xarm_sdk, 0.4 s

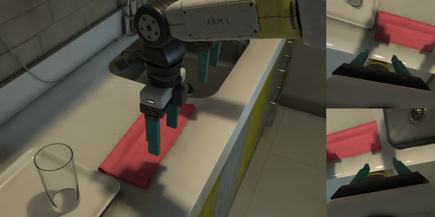R 684 -189 153, 0 0 -100, 3 -100 0, 80. L 674 96 150, -1 0 -100, 4 -100 0, 80. Camera 431 575 654, 35 -69 -63, -89 -46 0
right.set_servo_cartesian([684.4, -189.2, 153.0, 179.9, 0.1, 1.7])
right.set_gripper_position(619)
left.set_servo_cartesian([673.8, 95.6, 150.4, 180.0, 0.3, 2.3])
left.set_gripper_position(617)

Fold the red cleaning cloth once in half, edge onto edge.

finish()
